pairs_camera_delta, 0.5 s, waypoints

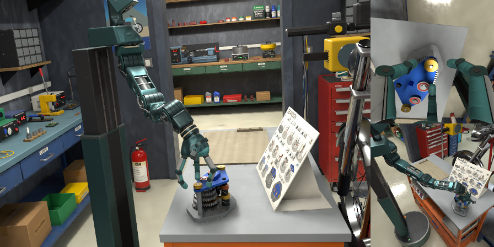R 39 190 1313, 7 97 24, -84 -7 54, 70, tips 0 -43 152, 38 22 152, -37 21 152. Base. Camera 633, -9 -97 -24

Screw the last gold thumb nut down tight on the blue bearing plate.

position x=+8 y=-10 z=-5 rotation rx=-0.5 ry=-7.0 rz=-2.5 grip=-26 thumb thumb_x=+0 thumb_y=+13 thumb_z=+0 index index_x=-11 index_y=-7 index_z=+0 middle middle_x=+10 middle_y=-6 middle_z=+0 | base forward=+0 left=+0 turn_left=+0.2
